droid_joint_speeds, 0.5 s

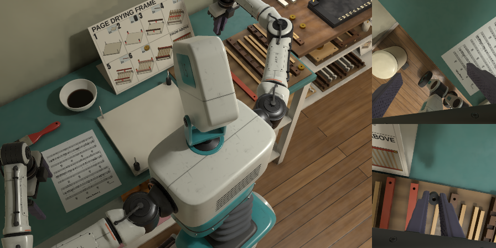R joints 99 57 -106 51 -81 77 -2, 575 -550 125, 18 -2 -98, -8 -100 0, 20. L joints 94 83 -74 115 99 -108 84, 353 405 213, 0 0 -100, 77 -64 0, 128. Torso joints 343. Base. Camera -356 416 1438, 42 -35 -84, -66 -75 -2

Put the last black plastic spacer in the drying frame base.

[0.17, -0.05, -0.04, 0.64, -0.06, 0.04, 0.49, 0.92, 0.00, 0.00, 0.00, 0.00, 0.00, 0.00, 0.00, 0.00, -0.001, 0.000, 0.000, 0.000]
